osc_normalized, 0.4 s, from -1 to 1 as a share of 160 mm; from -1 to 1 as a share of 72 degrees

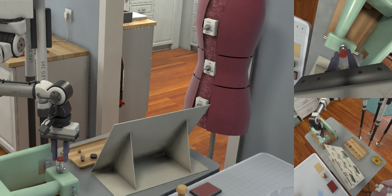R 781 70 167, 0 0 -100, -57 -82 0, 25. Base. Camera 2052 -250 901, -84 41 -37, 41 91 7

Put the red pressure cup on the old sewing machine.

[0.002, 0.003, -0.047, 0.000, 0.000, 0.000, 0.60, 0.000, 0.000, 0.000]
